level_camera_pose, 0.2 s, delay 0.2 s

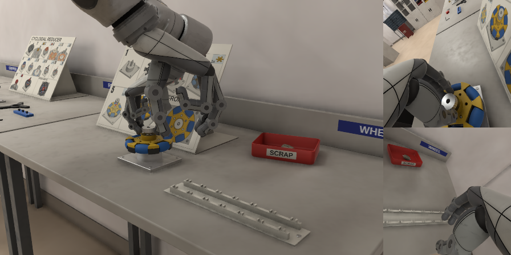R -13 146 540, 0 100 0, 98 0 21, 38, tips 14 23 134, 25 78 136, 7 78 135, -11 44 71. L -101 230 841, 0 100 0, 94 0 -33, 27, tips 15 -28 134, 26 -72 136, 7 -72 136, -11 -47 60. Camera 1114, 0 26 96, 100 0 0
R497536385500600500598500521038t500500500i500500500m500500500r500500500 L475558460500600500594500467027t500500500i500500500m500500500r500500500

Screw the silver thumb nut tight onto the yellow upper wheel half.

R497536385500600500598500521039t500499500 L475558460500600500587500549039t499505500i500494499m500494500r500503507
